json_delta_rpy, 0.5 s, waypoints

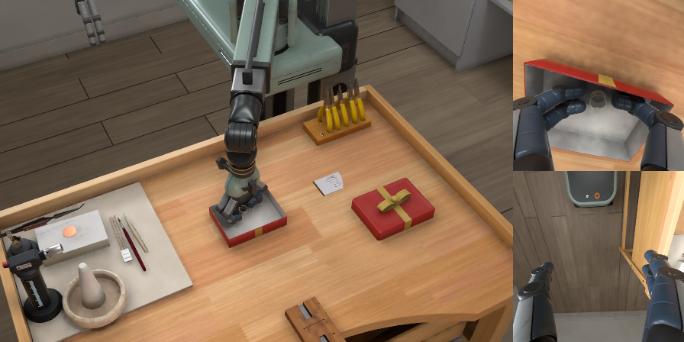R 481 48 282, 0 0 -100, 0 100 0, 126, tips 0 -75 146, 12 74 147, -12 74 147. L 309 565 3, 0 0 -100, -97 -25 0, 32, tips 0 25 129, 12 -24 130, -12 -24 130. Camera 733 1488 1191, -31 -62 -72, -89 45 -1

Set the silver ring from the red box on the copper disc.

{"right": {"position": {"x": -0.3, "y": 0.2, "z": 0.0}}, "left": {"position": {"x": -0.2, "y": -0.2, "z": -0.6}, "grip": 0.14, "thumb": {"thumb_x": 0.0, "thumb_y": -6.4, "thumb_z": 0.0}, "index": {"index_x": 0.0, "index_y": 8.7, "index_z": -0.2}, "middle": {"middle_x": 0.0, "middle_y": 8.1, "middle_z": -0.1}}}
